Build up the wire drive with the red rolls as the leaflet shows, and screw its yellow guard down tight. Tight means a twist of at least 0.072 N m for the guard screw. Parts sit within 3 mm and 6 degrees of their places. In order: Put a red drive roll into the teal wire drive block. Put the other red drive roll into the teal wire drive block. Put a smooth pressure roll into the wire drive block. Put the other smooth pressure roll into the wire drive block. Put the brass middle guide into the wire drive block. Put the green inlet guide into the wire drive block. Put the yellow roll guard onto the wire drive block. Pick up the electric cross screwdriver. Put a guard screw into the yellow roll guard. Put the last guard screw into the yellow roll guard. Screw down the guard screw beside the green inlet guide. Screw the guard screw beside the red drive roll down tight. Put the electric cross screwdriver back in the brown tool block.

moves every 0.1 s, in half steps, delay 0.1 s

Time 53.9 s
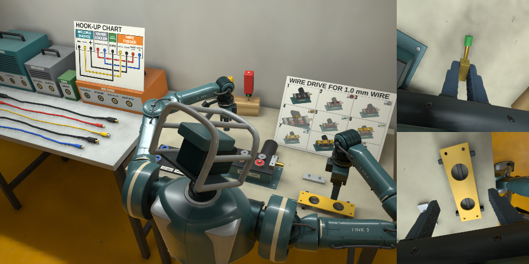C540 R600734444501600498459499409077e621697374 L515734537501600499510500599013e446683507

L530474415498520500500e508474492
L537486418498518500500e517482492
L545496416500518500500
L547500418500516500500
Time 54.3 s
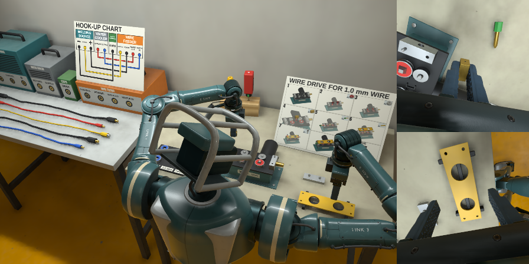C540 R600734444501600498459499409077e621697374 L523730519500600499524501597013e449679505

L547500418500516500500
L543498419498518500500
L540502421498518500500
L538510430500516500500
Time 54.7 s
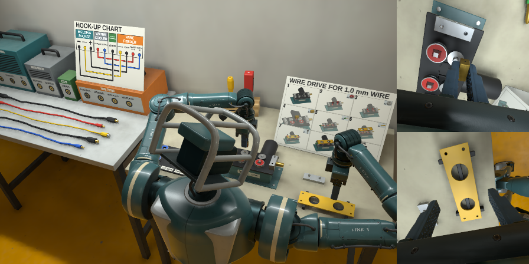C540 R600734444501600498459499409077e621697374 L532731502500600499536501593013e457678503

L527526455500510498500
L514538480
L503536495
L500526498
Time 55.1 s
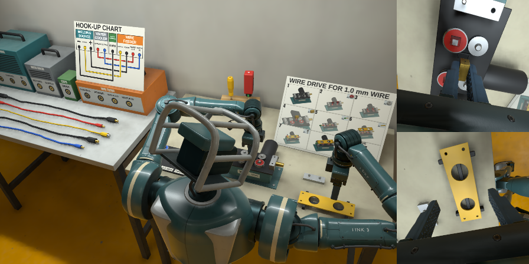C540 R600734445501600498459499409077e621697374 L536737495500600498540501592013e461680503

L500514500
hold
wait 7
L500502500
L502502500
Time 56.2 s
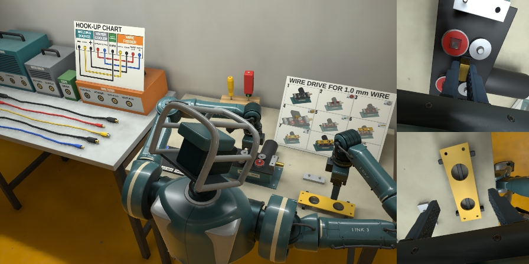C540 R600734444501600498459499409077e621697374 L536739495500600498540501592013e461681503

L502504500
L502504500
L500506500
L500506500
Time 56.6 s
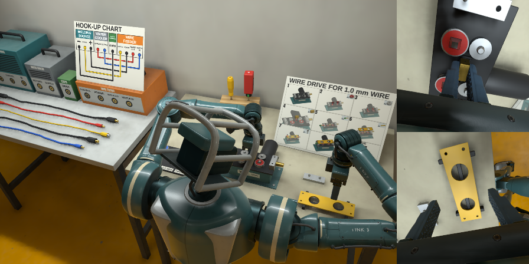C540 R600734444501600498459499409077e621697374 L536740495500600498540501592013e461682503

L500506500
L500506500
L500504500
L500504500
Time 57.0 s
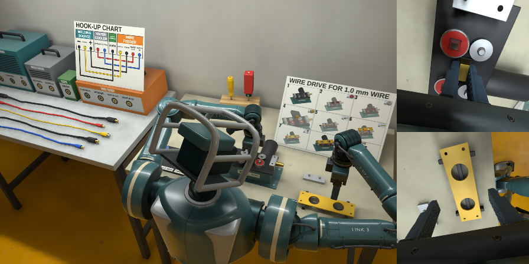C540 R600734444501600498459499409077e621697374 L536741495500600499540501592013e461682503

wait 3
L500502500500500500514
L500502500500500500511
hold
hold
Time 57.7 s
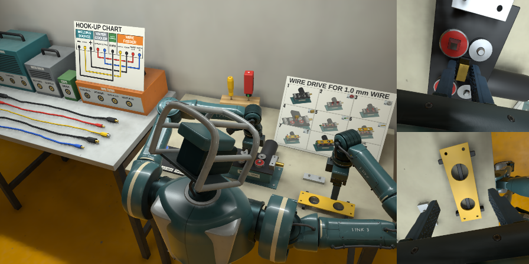C540 R600734444501600498459499409077e621697374 L536741495500600499540501592024e461682503

hold
hold
L500480500
L500458502
L490442512500498500500
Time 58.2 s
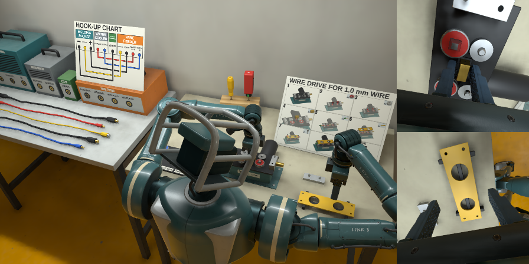C540 R600734444501600498459499409077e621697374 L536738495501600499540501592024e461680503

L477444528500494500503
L459464554500488500500e460480503
L447488575500484502500
L443502584500482502500
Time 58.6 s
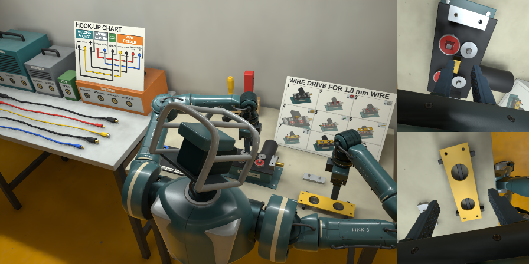C540 R600734444501600498459499409077e621697374 L530729503501600499535501594027e453677503

L443508584500480500500
L447514583500480500500
L453522582500480500500
L458538579500478500500
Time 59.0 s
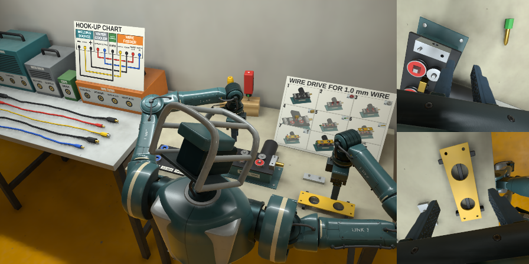C540 R600734444501600498459499409077e621697374 L519731521501600499521501598027e444680506

L463552574500476500500
L464558576500476502500
L465558571502478502500
L474556551502484500500
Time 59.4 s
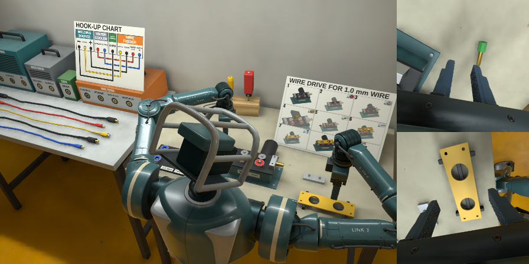C540 R600734444501600498459499409077e621697374 L510742537500600498504502600027e441687508

L484552528502490500500
L496540511
L499530506
L502516502500500500500
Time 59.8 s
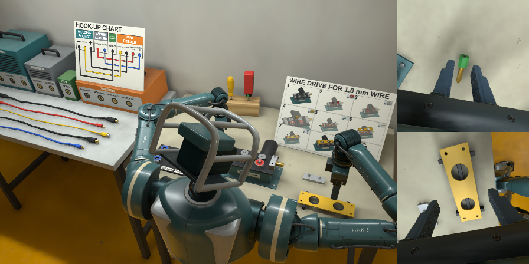C540 R600734444501600498459499409077e621697374 L508752543500600499498501600027e441692509

hold
hold
hold
hold
hold
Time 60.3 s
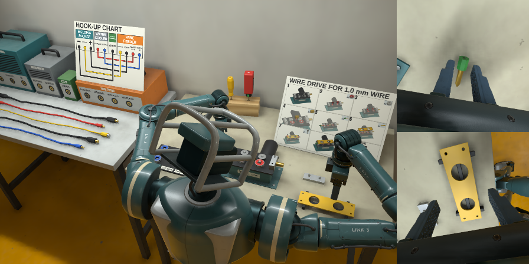C540 R600734444501600498459499409077e621697374 L508753543500600499498501600027e441692509

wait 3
L498508500
L498518500
L498526500
L498524502
L498518502
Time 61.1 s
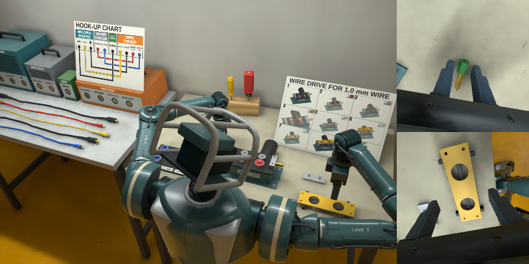C540 R600734444501600498459499409077e621697374 L507757543500600499498501600027e441694509

L498512500
L500506500
hold
hold
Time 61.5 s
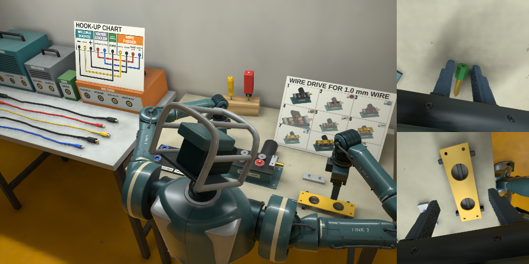C540 R600734444501600498459499409077e621697374 L507759543500600499498501600027e441695509

hold
L500500500500500500481
hold
hold
hold
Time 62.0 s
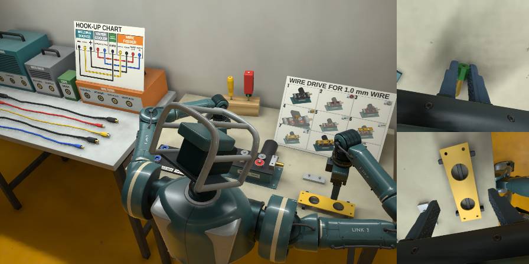C540 R600734444501600498459499409077e621697374 L507759543500600499498501600016e441695509

hold
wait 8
L500484498
L499468496
L495456489500504500500
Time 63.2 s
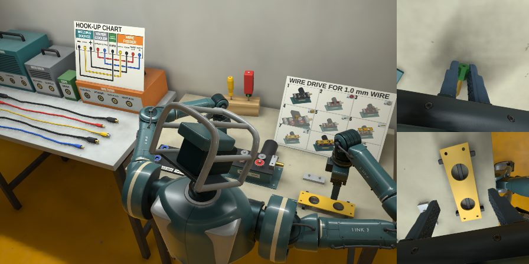C540 R600734444501600498459499409077e621697374 L507756543500600499498501600016e440693509

L491454479500510500500e480470494
L484462463500518500500e470470494
L480472445498524500500
L477478435498526500500
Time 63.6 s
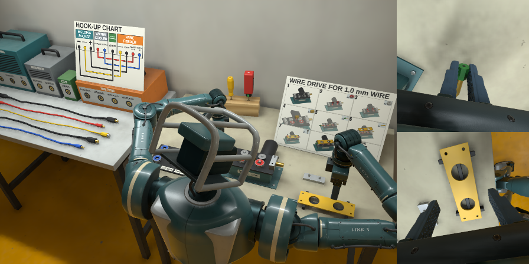C540 R600734444501600498459499409077e621697374 L504748536500600499510501600016e434688508

L477478435498526500500
L477480435500526500500
L477480435500526500500
L478480437498526500500
